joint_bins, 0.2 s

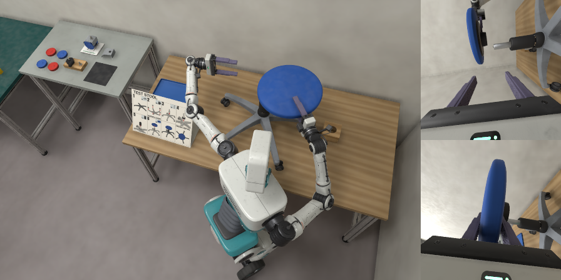R joints 67 -8 -36 100 59 -55 92, 434 236 476, 21 98 2, 3 1 -100, 47. L joints 107 100 -76 44 -21 103 19, 327 633 415, 73 -68 0, 0 0 -100, 84. Torso joints 231. Base. Camera -278 -463 1806, 17 47 -87, 88 -47 -9

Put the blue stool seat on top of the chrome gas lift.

133 118 121 109 140 138 114 73 128 129 125 129 130 127 126 168 130 128 128 128
